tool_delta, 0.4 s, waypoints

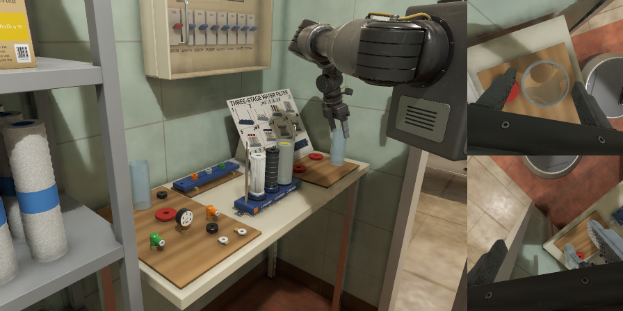R 577 58 967, 0 100 0, -95 0 -31, 110. L 415 349 1250, 32 94 10, 29 0 -96, 76. Base. Camera 481, 0 34 94, 100 -1 0

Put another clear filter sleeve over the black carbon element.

R500500500 L500500511500500500500 B500500500
